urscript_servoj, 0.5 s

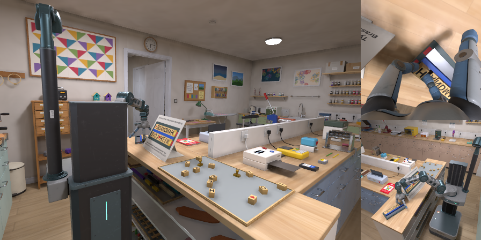R joints 44 10 42 72 0 65 -30, 458 -505 50, 0 0 -100, 91 -42 0, 21, tips 0 -19 158, 118 0 143, 0 21 157, -118 0 143. Torso joints 576. Base. Camera -967 190 417, 79 -61 -13, -61 -79 3
servoj([0.7740, 0.1735, 0.7375, 1.2616, -0.0008, 1.1389, -0.5160])
rq_move(222)
set_thumb([0.000, -0.019, 0.158])
set_index([0.118, 0.000, 0.143])
set_middle([0.000, 0.021, 0.157])
set_ring([-0.118, 0.000, 0.143])
set_torso([0.576])
set_base([0.000, 0.000, 0.0000])

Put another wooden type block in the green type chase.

servoj([0.7760, 0.1735, 0.7613, 1.2614, 0.0010, 1.1238, -0.5197])
rq_move(246)
set_thumb([0.000, -0.017, 0.157])
set_middle([0.000, 0.016, 0.156])
